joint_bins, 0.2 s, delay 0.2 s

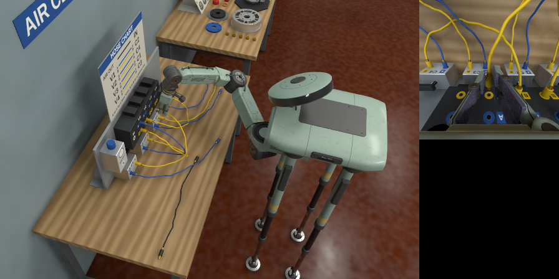R joints 56 108 -64 95 103 -104 43, 738 -44 184, 21 0 -98, -2 100 0, 15. Torso joints 579. Base. Camera 216 1169 1528, 15 -63 -76, -96 -28 4

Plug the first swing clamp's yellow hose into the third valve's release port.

126 128 127 125 127 128 127 0 128 128 128 128
